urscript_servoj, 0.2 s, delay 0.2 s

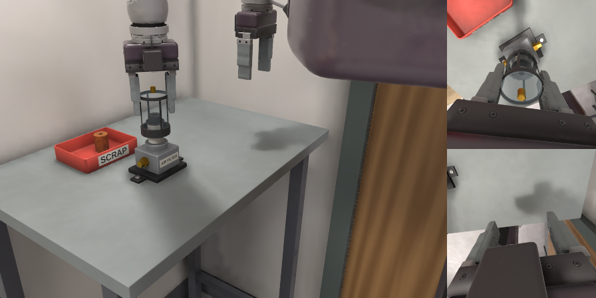R joints 37 29 38 109 0 4 -23, 292 -366 177, 0 0 -100, -24 -97 0, 80. L joints -43 69 18 50 0 44 166, 439 -169 137, -1 1 -100, -84 -54 0, 54. Torso joints 927. Base. Camera 81 495 389, 28 -86 -42, -95 -32 1
servoj([0.6506, 0.5021, 0.6638, 1.9065, -0.0036, 0.0710, -0.4043]) # right
rq_move(39) # right
servoj([-0.7571, 1.1989, 0.3106, 0.8683, -0.0022, 0.7719, 2.9017]) # left
rq_move(109) # left
set_torso([0.927])
set_base([0.000, 0.000, 0.0000])

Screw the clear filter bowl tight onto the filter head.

servoj([-0.7570, 1.2378, 0.3076, 0.8433, -0.0026, 0.7549, 2.9012]) # left
rq_move(136) # left
